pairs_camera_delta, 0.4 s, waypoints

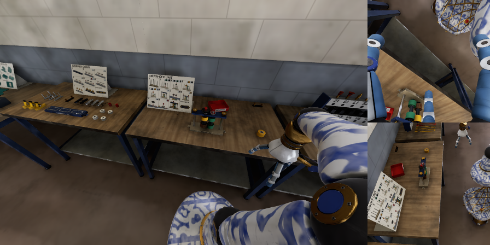R 356 178 512, 0 73 68, -100 5 -6, 142, tips 0 -82 147, 71 41 147, -71 41 147. Base. Camera 1552, 0 -73 -68

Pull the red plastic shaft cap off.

position x=+0 y=-45 z=-42
